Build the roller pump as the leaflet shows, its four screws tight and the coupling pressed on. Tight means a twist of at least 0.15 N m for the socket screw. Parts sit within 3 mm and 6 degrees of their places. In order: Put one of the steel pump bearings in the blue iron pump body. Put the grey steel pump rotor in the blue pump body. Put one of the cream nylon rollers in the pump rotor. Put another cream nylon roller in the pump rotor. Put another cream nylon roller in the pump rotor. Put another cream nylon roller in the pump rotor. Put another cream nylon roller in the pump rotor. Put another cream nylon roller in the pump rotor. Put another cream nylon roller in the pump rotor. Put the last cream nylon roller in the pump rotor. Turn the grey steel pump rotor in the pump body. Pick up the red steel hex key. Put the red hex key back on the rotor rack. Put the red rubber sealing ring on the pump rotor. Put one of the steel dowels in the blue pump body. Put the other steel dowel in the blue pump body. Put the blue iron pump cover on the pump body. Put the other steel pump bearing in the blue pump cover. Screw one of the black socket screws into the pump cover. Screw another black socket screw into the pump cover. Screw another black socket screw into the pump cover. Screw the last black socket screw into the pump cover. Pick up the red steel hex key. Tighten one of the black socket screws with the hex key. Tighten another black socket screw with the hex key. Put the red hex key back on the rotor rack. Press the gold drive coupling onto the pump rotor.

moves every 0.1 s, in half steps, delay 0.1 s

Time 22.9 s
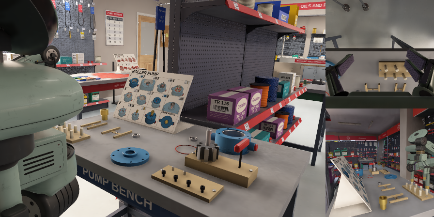C513 R398567484500600500421500562120e358548414

hold
R500494500
R500482500e500482500
R500464500e500464500
R500450500e500452500
R500448500e502452501
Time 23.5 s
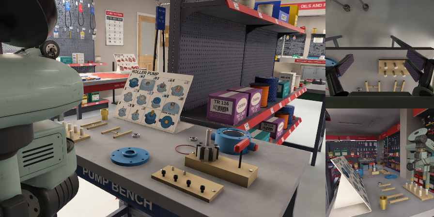C513 R398560484500600500421500562120e358541415

R500454500e502456501
R500460500e500462500
R500464500e498462499
R500474500e496468499
hold
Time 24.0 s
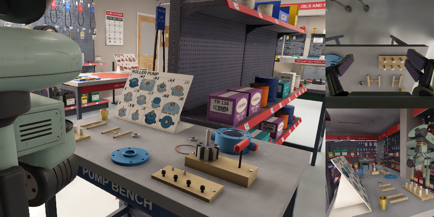C513 R398550484500600500421500562120e358531415

hold
hold
hold
hold
B502501500
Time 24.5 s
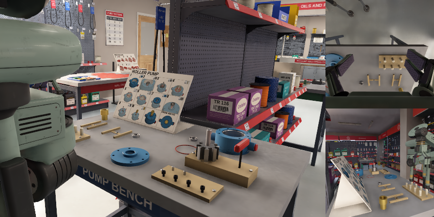C513 R398550484500600500421500562120e358531414

B512504500
B526510500
B541515501
B550518501
B553519501
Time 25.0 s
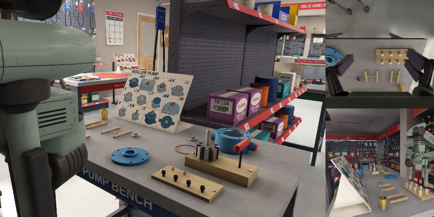C513 R403550499500600500421500561120e363531430

B550519500
B541516500
B529511501
B513505501
hold
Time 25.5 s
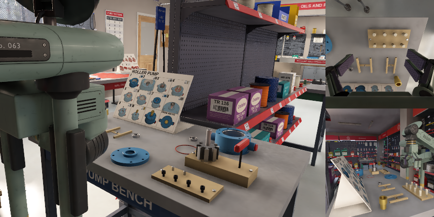C513 R409550520500600500421500561120e369530450

hold
hold
hold
hold
hold
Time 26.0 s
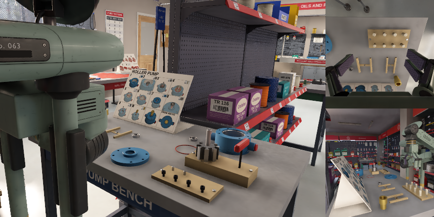C513 R409550518500600500421500561120e368530449

R510502501e502492499
R523502500500500500496e507484498
R541502502
R560502503500500500492
R576504505e520482531
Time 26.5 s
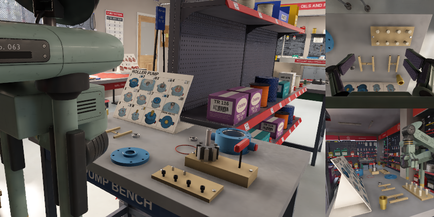C513 R417550519500600500421500561112e371528451

R589506503500500500496e523490542
R593508502
R593510502501500498496
R593508502e534498554
R591506503501500498495
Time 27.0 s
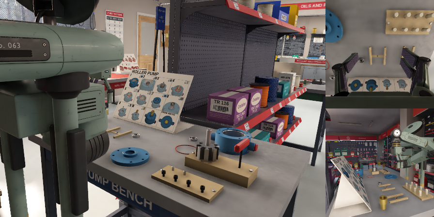C513 R441552520500600500421500561103e378525464

R593506504e545502561
R590506505500502500496
R590506505
R588506505e553502553
R580506504501500498497
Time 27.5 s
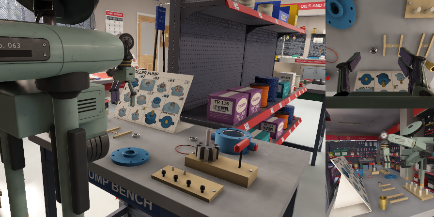C513 R465554521499600500421499562094e392524479

R572506504501500498496
R551502502
R531502501
hold
R504500501
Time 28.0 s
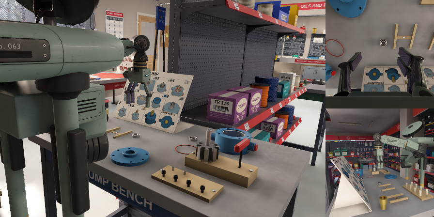C513 R477555521500600500421500562090e400524485

hold
hold
R508502500500500500503
R521504500500500500494
R544508498
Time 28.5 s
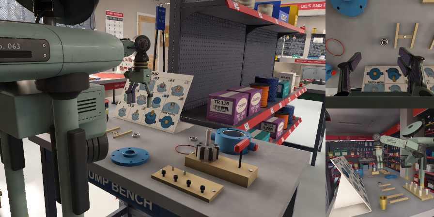C513 R479555522500600500421500562092e402524486

R563510498500500500487e544488521
R578514496
R587516496500500500495
R590518497
R591516495501500498494e572494525
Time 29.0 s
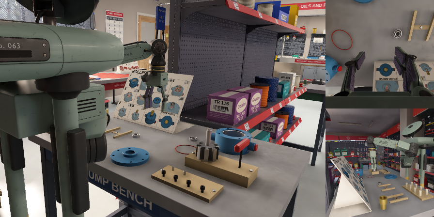C513 R500559521500600500421500562074e418522493

R592516493
R593518494502500499494
R590522497
R590526499501500498494e577506514
R584540499
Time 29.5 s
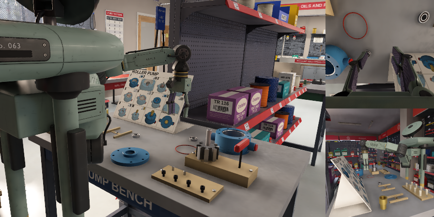C513 R524564520500600500421500562057e438523499

R572552502500500500495
R553560505
R538560505
R522544504e512516508
R513524504
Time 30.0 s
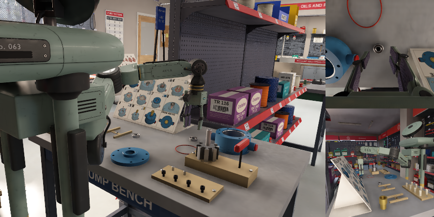C513 R537578520499600500421500562052e450529502

R506510502
R502504501501500498503
R500500500501500498503
R498498499500500500503
R500500500500500500496
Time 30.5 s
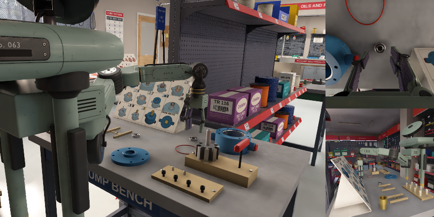C513 R538580521500600500421500562055e450530502

R500500500
hold
hold
hold
R500504500
R498512499500500500496
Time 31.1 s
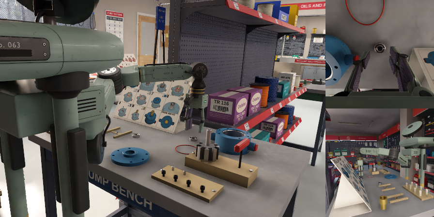C513 R538580521500600500421500562051e450530502

R496522499
R497530497
R499534498
R500532500
R499526502
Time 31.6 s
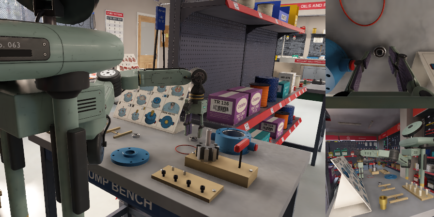C513 R538587520500600500421500562046e449533504

R499516502e498502499
R500508500
hold
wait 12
R500500500500500500497
hold
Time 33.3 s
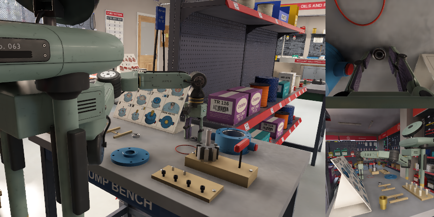C513 R538589520500600500421500562047e449534504

R498500499500500500494
R499502498
hold
hold
hold
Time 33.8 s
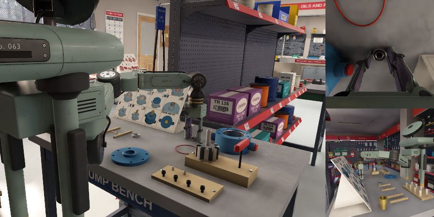C513 R537590520500600500421500562040e449534504

R500500500500500500484
hold
hold
hold
hold
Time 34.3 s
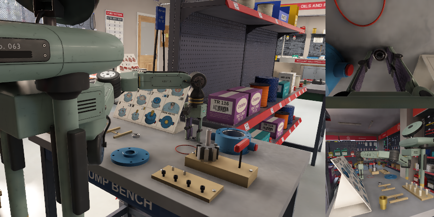C513 R537590520500600500421500562033e449534504

hold
hold
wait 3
R501490498
R502478499
R504456499
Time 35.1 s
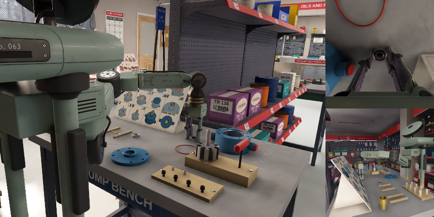C513 R538588520500600500421500561033e449533503

R506438500
R514422496e521462485
R525420493
R546436478
R564462465
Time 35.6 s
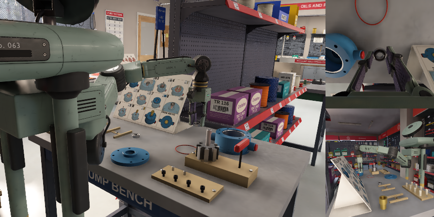C513 R543569518501600500421500561033e456526500

R575486457e571490483
R579498456
R580502454
R579504456e573502478
R572504460
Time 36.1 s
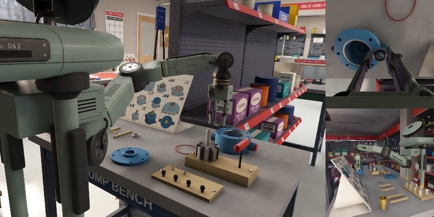C513 R564568506500600500421500562033e477525495

R559502467
R542500477
R527500485
R512500493
hold
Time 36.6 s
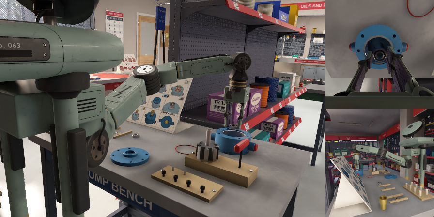C513 R575568500500600500421500561033e487526491

hold
hold
R500506500
R500514500
R500524500
R501528498e497506503
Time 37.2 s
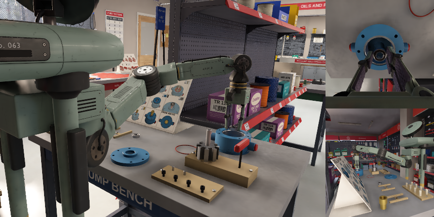C513 R575571500500600500421500562033e486528492

R502530499
R501530498
R500532500
R500530500
R502526501
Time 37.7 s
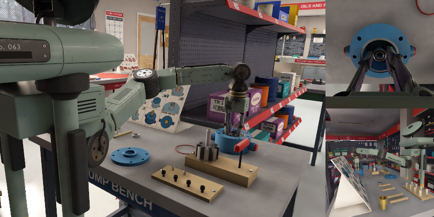C513 R575579500500600500421500562033e486531493

R502518501
hold
R500502500
hold
hold
R498504499
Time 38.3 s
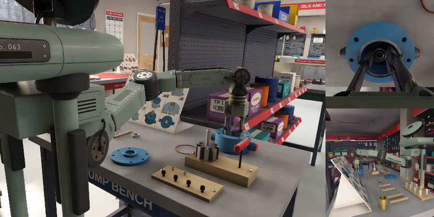C513 R575582500500600500421500561033e486532494

R499508498
R498510499
R498508499
R498504499
hold
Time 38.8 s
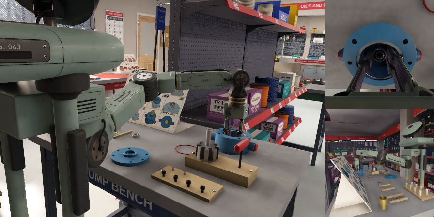C513 R575584500500600500421500562033e485533495

hold
R499504502
R499506502
R500508500
R500508500
Re500496500
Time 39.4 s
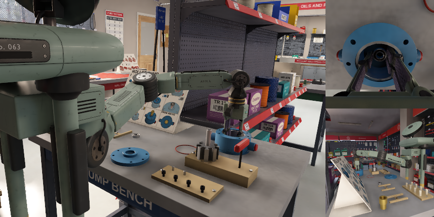C513 R575584500500600500421500561033e485534495

hold
R500508500
hold
hold
R500510500
R500512500
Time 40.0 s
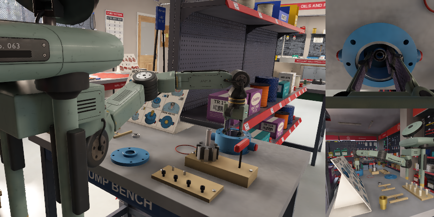C513 R575585500500600501421500562033e485533495

R500516500
R500516500
R500516500
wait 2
R500512500
R500510500
R500508500
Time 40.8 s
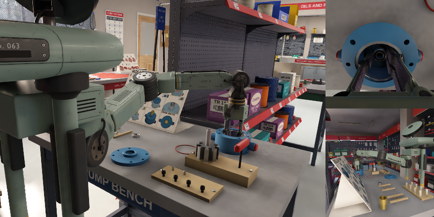C513 R575585500500600500421500562033e485533495

R500504500
hold
R501504502
R501506502
R501508502
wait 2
R502506501
R502504501
R500502500
R500500500
hold
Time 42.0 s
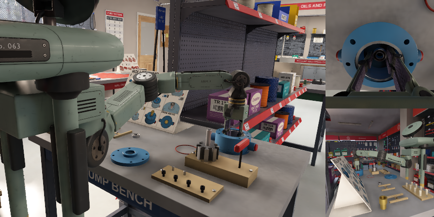C513 R575585500500600500421500562033e485533495

hold
R500500500500500500514
R500500500500500500506
hold
hold
hold
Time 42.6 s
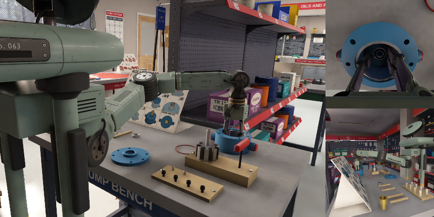C513 R575585500500600500421500562039e485533495

hold
R500494500
R500490500
R501486498
R501486498500500500490
R500490500
R500496500
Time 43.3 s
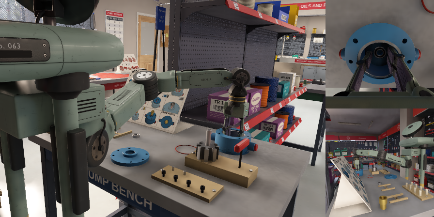C513 R575582500500600500421500561037e485532494

hold
R501500498500500500490
R500500500
hold
hold
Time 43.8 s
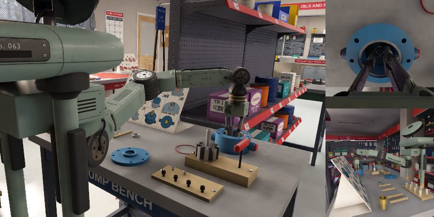C513 R575582500500600500421500562019e485532494

R500500500500500500493
hold
hold
hold
hold
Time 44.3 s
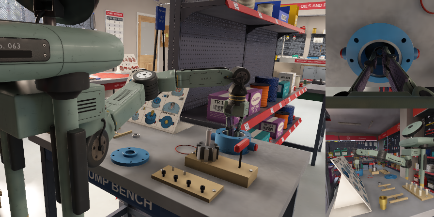C513 R575582500500600500421500562012e485532494

hold
R500492500
R500480500500500500505
R500462500e503478490
R499448498500500500507
R493434490
R487426480500500500507
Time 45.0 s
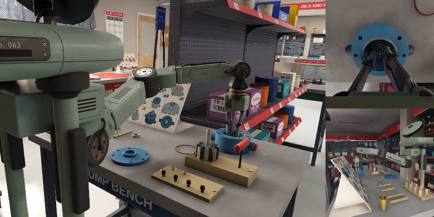C513 R575573499501600500421500561019e486527492

R475426470e483458487
R464436458499500502506
R457448448e467480505
R452460442
R449476439500500500500
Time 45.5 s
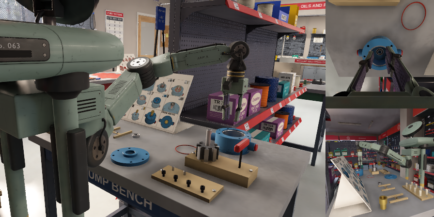C513 R566556489501600501421500562030e478519491

R446490434
R447500432e463502512
R445506430498500501503e472518519
R445506432
R448502435
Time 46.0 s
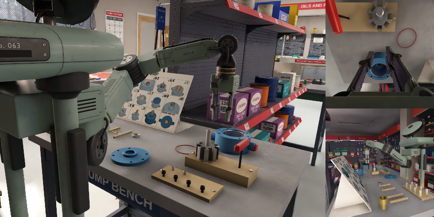C513 R552554471501600501421500562034e468520495

R453502439
R461502449
R473502465
R483502479
R493502490
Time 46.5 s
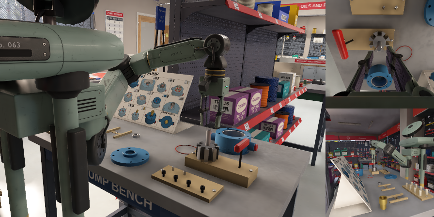C513 R542554458501600501421500562033e463519496

hold
hold
hold
R501508498500500500496
R499516498500500500494
R499528498
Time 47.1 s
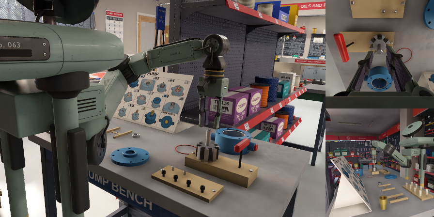C513 R541556457500600500421500562029e463519496

R499536498
R501540498e496512505
R500540500
R500532500
R498524499500500500503
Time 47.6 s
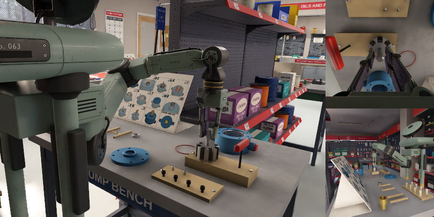C513 R541565457500600500421500562027e463523498

R500512500
R500504500
R501500498500500500496
hold
R500500500
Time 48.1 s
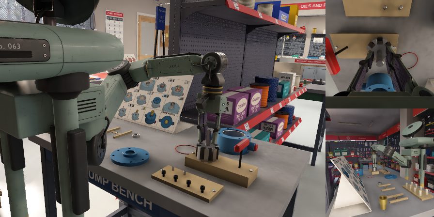C513 R541568457500600500421500561026e463524498

hold
hold
R500500500500500500497
hold
hold
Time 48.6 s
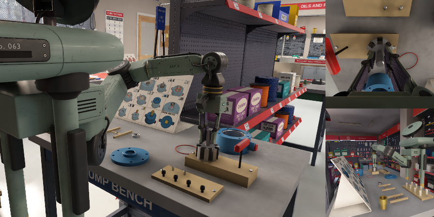C513 R541568457500600500421500561023e463524498

R500500500500500500497
hold
hold
hold
R500500500500500500480
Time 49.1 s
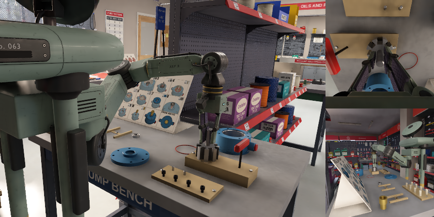C513 R541568457500600500421500561020e463524498

hold
hold
hold
hold
hold
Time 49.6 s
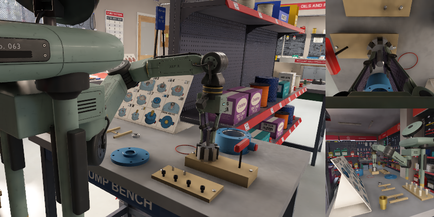C513 R541568457500600500421500562015e463524498

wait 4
R500496500
R500488500
R500474500
R500458500
R500444500
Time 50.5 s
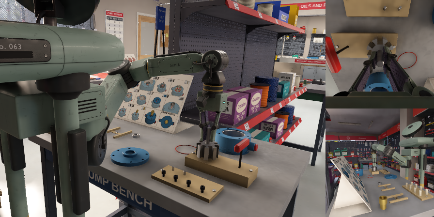C513 R541564457500600500421500561015e463523497

R499432502e500470485
R506430508
R514440517
R527464531
R533480543e516498494
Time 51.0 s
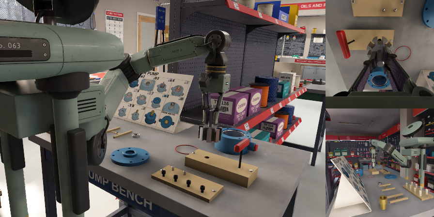C513 R544550461500600500421500562014e466518494

R538490549
R540494549
R540494549
R537494550e522504496
R534492547
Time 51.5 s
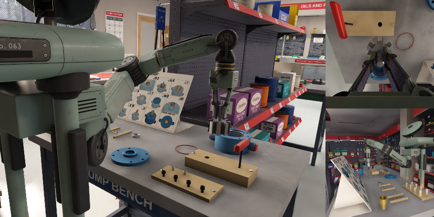C513 R555550474500600500421500561014e472520494

R534492547
R536494548
R538494549e530502490
R539494547
R538492549
